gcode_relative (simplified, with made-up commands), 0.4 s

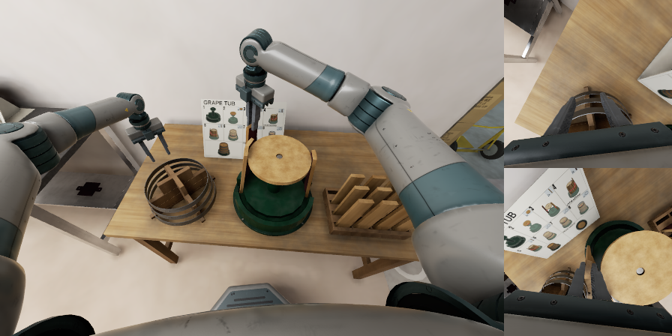R 686 -51 335, 5 3 -100, -80 -59 -6, 14. L 742 366 144, -4 -3 -100, 55 -84 0, 60. Base. Head -5 52. Camera 133 -4 786, 61 -5 -79, -8 -100 0

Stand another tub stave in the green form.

T1 G91 G1 X-11.8 Y-9.5 Z-11.1 A0.0 B0.0 C0.0 S0.3
